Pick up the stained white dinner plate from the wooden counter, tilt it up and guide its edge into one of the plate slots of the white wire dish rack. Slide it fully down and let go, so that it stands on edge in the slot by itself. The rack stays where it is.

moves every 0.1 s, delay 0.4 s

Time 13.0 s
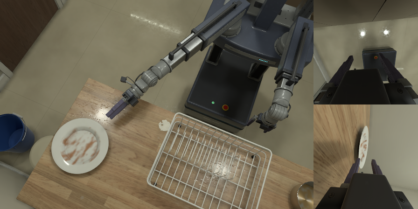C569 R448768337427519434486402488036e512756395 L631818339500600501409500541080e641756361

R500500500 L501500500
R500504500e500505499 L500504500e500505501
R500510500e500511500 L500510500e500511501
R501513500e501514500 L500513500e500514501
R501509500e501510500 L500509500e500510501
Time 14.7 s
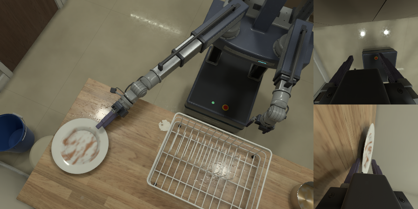C569 R436776326428525435481403483036e500760384 L631823339500600501409500541080e641760361

hold
R501499500500500500464
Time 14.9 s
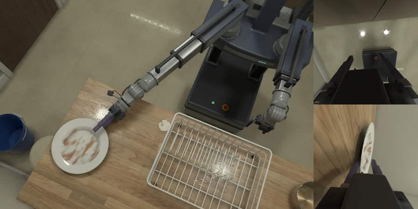C569 R433776323428525435481403483036e497760381 L631823339500600501409500541080e641760361

hold
R500499501
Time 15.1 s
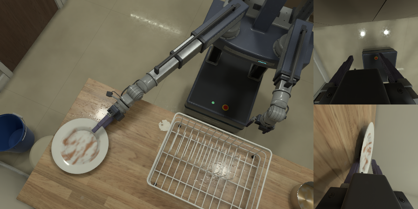C569 R432776322428525435481403483036e496760380 L631823339500600501409500541080e641760361

hold
R500498501
hold
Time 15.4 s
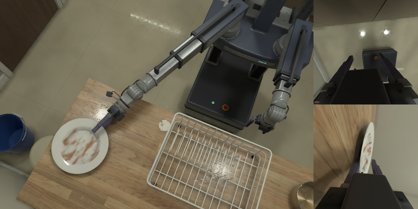C569 R432776322428525435481403483035e496760380 L631823339500600501409500541080e641760361

hold
hold
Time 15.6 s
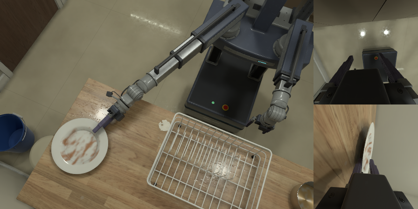C569 R432776323428526435481403483018e496760380 L631823339500600501409500541080e641760361

hold
hold
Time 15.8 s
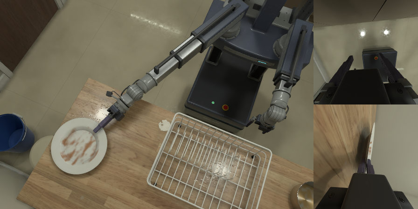C569 R432776323428526435481403483005e496760380 L631823339500600501409500541080e641760361

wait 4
R501495499 L501497501
R501488499e501491499 L501490501e500491501
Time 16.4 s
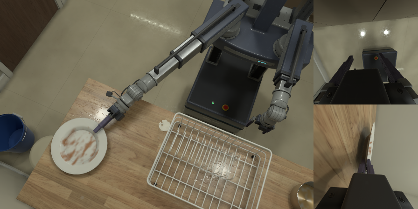C569 R432776323428526435481403483004e496760380 L631823339500600501409500541080e641760361

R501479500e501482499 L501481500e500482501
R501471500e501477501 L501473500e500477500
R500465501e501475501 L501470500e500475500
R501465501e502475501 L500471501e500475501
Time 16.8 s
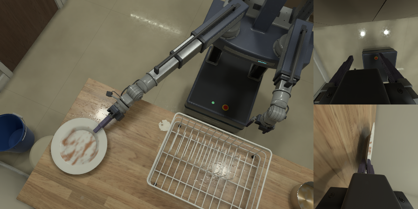C569 R432776322428526435481403483004e496760380 L631822339500600501409500541080e641760361

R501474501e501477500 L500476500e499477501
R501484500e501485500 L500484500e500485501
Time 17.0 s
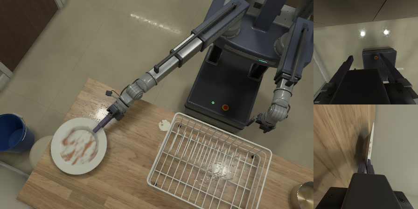C569 R432773322429527435480404482004e496757380 L631818339500600501409500541080e641757361

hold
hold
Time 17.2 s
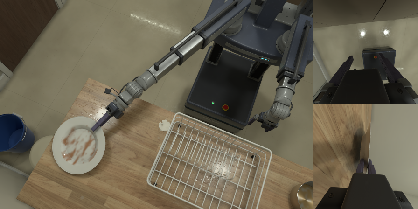C569 R432767322428525435481403483012e495752380 L631813339500600501409500541080e641752361

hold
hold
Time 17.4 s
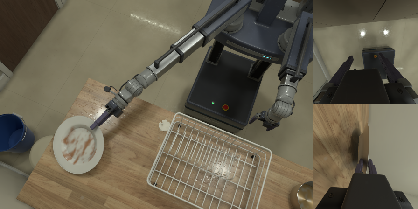C569 R432762322428526435481403483016e496747380 L631809339500600501409500541080e641747361

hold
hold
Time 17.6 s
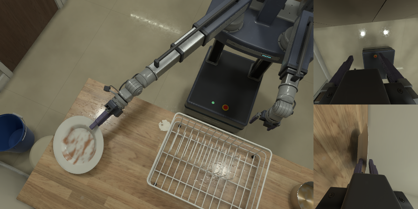C569 R432762322428526435481403483020e496745380 L631808339500600501409500541080e641745361

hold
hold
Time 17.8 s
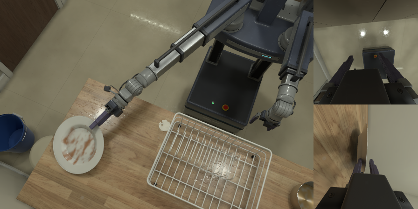C569 R432762322428526435481403483023e496745380 L631808339500600501409500541080e641745361

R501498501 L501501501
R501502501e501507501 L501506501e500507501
